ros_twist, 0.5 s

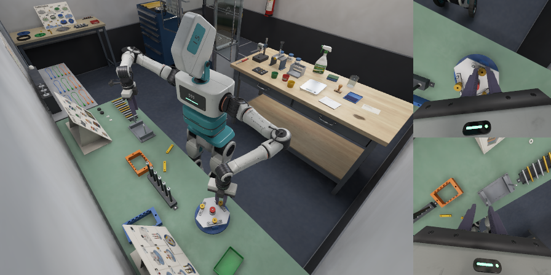R 355 -295 1111, 0 0 -100, -77 -64 0, 37. L 414 436 931, 1 0 -100, -41 91 0, 24. Base. Camera 863 730 1935, -53 -46 -71, -65 76 0

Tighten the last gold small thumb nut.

right_twist: {linear: {x: 0.000, y: 0.000, z: 0.000}, angular: {x: 0.00, y: 0.00, z: 0.00}}
right_gripper: {position: 0.037}
left_twist: {linear: {x: 0.000, y: 0.000, z: -0.001}, angular: {x: 0.02, y: 0.00, z: -2.06}}
left_gripper: {position: 0.000}
cmd_vel: {linear: {x: 0.000, y: 0.000}, angular: {z: 0.000}}
